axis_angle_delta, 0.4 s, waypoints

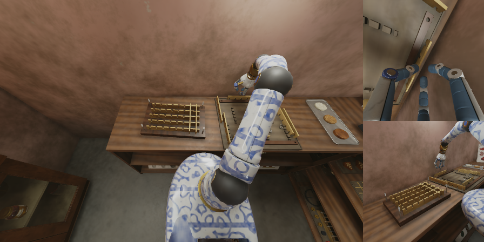R 655 -248 109, 24 1 -97, 97 -9 24, 23, tips 0 -19 146, 16 10 146, -16 10 146. Base. Head 0 57. Camera 10 151 728, 54 0 -84, 0 -100 0

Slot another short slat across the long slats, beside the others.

position: 1.3 -2.0 -3.5; rotation: -0.23 -0.21 0.95 6.0; gripper: 2.2; index: 0.0 0.0 0.0; middle: 0.0 0.0 0.0
base: 0.0 0.0 0.0
head: 0.1 0.0
